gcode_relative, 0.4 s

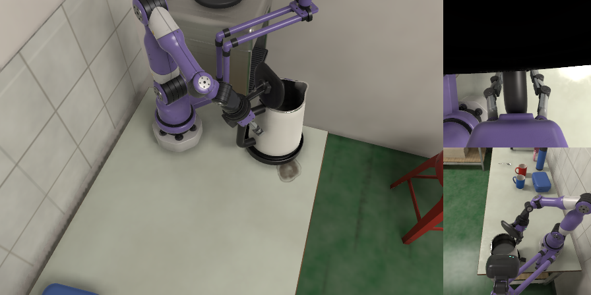R 166 167 139, -3 48 -87, 100 4 -1, 49. Camera 646 -172 924, -48 24 -84, 45 89 0

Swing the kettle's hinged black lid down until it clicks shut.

G91 G1 X-0.8 Y-24.2 Z50.0 A-2.1 B-2.1 C1.4 S48.9
